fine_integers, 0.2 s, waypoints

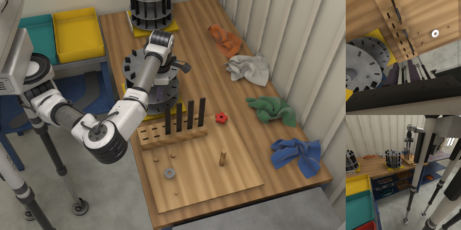R 621 59 1074, -6 0 -100, 3 -100 0, 24. Base. Camera 615 -806 1987, 4 64 -77, 100 -7 0
62078,5919,107420,-31366,-437,1004,2448,0,0,0

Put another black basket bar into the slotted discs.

63923,3088,106022,-31253,-3038,39,2448,3,-2,1
